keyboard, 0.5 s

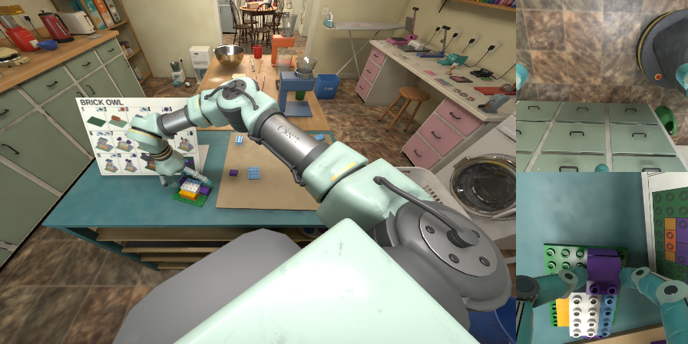R -284 524 396, 5 100 8, 67 -9 73, 90, tips 0 -23 146, 18 15 149, -98 57 126. L -538 339 -20, 0 100 0, 85 0 53, 142, tips 0 82 147, 71 -41 147, -71 -41 147. Base. Head -32 50. Camera 1434, 0 77 64, 100 0 0

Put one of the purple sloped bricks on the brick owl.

R> z15 thumb 0 -21 1 index 17 17 3
